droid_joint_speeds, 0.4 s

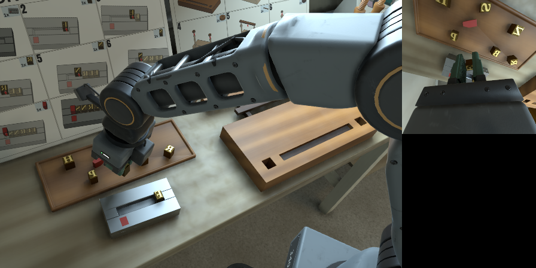R joints 4 26 105 -1 39 3, 537 -34 856, 18 -2 -98, -10 -99 0, 16. Torso joints 405. Camera 332 273 1389, 14 -63 -76, -91 -39 15

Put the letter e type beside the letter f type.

[0.03, -0.11, 0.17, 0.21, -0.03, -0.81, 0.88, 0.000]
